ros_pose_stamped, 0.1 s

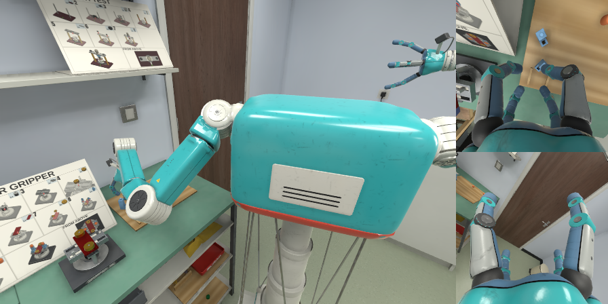R 364 -235 619, 31 94 -14, 94 -33 -8, 126, tips 0 -73 123, 72 0 123, 0 72 123, -72 0 123. L -38 674 134, -4 19 -98, 80 60 9, 43, tips 0 28 123, 29 0 123, 0 -28 123, -28 0 123. Base. Camera -559 65 668, 85 28 -45, 31 -95 1
right_pose: {position: {x: 0.3636, y: -0.2353, z: 0.6195}, orientation: {x: -0.629, y: -0.416, z: -0.517, w: 0.405}}
right_gripper: {position: 0.1261}
right_thumb: {thumb_x: 0.0000, thumb_y: -0.0726, thumb_z: 0.1232}
right_index: {index_x: 0.0724, index_y: 0.0000, index_z: 0.1233}
right_middle: {middle_x: 0.0000, middle_y: 0.0724, middle_z: 0.1233}
right_ring: {ring_x: -0.0724, ring_y: 0.0000, ring_z: 0.1233}
left_pose: {position: {x: -0.0385, y: 0.6737, z: 0.1336}, orientation: {x: -0.441, y: -0.892, z: -0.079, w: 0.060}}
left_gripper: {position: 0.0433}
left_thumb: {thumb_x: 0.0000, thumb_y: 0.0283, thumb_z: 0.1229}
left_index: {index_x: 0.0288, index_y: 0.0000, index_z: 0.1228}
left_middle: {middle_x: 0.0000, middle_y: -0.0284, middle_z: 0.1232}
left_ring: {ring_x: -0.0283, ring_y: 0.0000, ring_z: 0.1228}
base: {forward: 0.0000, left: 0.0000, turn_left: 0.000}

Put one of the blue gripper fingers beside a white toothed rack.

right_pose: {position: {x: 0.3632, y: -0.2354, z: 0.6196}, orientation: {x: -0.629, y: -0.416, z: -0.517, w: 0.405}}
left_pose: {position: {x: -0.0166, y: 0.6711, z: 0.1063}, orientation: {x: -0.433, y: -0.901, z: -0.017, w: 0.013}}
left_gripper: {position: 0.0443}
left_thumb: {thumb_x: 0.0000, thumb_y: 0.0284, thumb_z: 0.1229}
left_index: {index_x: 0.0294, index_y: 0.0000, index_z: 0.1226}
left_middle: {middle_x: 0.0000, middle_y: -0.0292, middle_z: 0.1230}
left_ring: {ring_x: -0.0285, ring_y: 0.0000, ring_z: 0.1227}
base: {forward: 0.0001, left: 0.0001, turn_left: 0.000}
